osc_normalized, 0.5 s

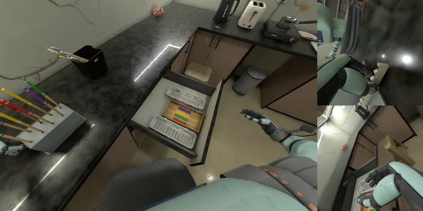R 262 -494 274, 66 75 0, 68 -59 -43, 30, tips 13 18 104, 18 61 105, 3 61 106. L 402 450 207, 30 -29 -91, 70 72 0, 6, tips 13 -31 105, 18 -48 106, 4 -50 106. Base. Camera 160 -22 683, 51 -19 -84, -28 -96 5

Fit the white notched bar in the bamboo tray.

[0.000, 0.000, 0.000, 0.000, 0.000, 0.000, 0.24, 0.000, 0.000, 0.000, 0.000, 0.000, 0.000, 0.000, 0.000, 0.000, 0.005, 0.007, 0.084, 0.000, 0.000, 0.000, 1.00, 0.008, -0.074, -0.028, -0.005, 0.046, -0.018, 0.000, 0.021, -0.010, 0.000, 0.000, 0.000]
